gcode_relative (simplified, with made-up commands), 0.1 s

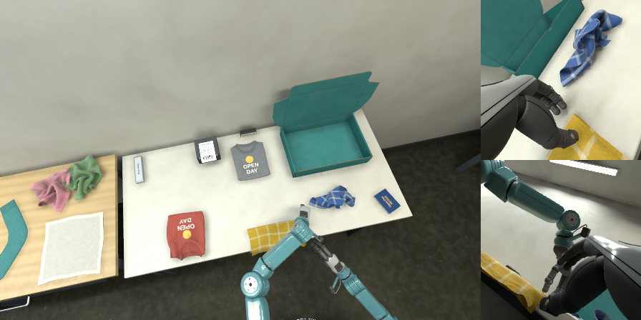R 559 -76 27, 81 50 -31, 27 16 95, 62, tips 15 8 124, 21 85 126, 4 86 125. L 701 -55 26, 0 0 -100, -91 41 0, 40, tips 15 -19 124, 21 -74 125, 4 -74 125. Base. Camera 441 221 1344, 43 -3 -90, -18 -98 -5

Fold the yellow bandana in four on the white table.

T2 G91 G1 X0.1 Y0.0 Z-0.6 A0.0 B0.0 C0.0 S39.8
